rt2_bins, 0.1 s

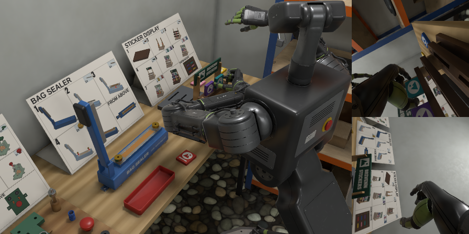R 488 -287 341, 83 -3 -56, 35 81 47, 44, tips 15 6 124, 15 87 126, 6 43 74, -10 40 66, -22 39 60. L 456 -186 142, 96 14 -23, -15 99 -2, 35, tips 14 -13 125, 15 -81 126, 6 -45 63, -10 -43 56, -22 -42 51. Base. Camera -406 836 946, 60 -53 -60, -67 -75 0

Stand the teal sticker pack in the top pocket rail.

0 128 128 128 128 128 128 138 128 128 128 128 128 128 128 128 128 128 128 128 128 128 128 128 128 128 128 128 128 144 128 128 128 128 129 128 128 128 129 128 128 128 128 128 130 128 128 128
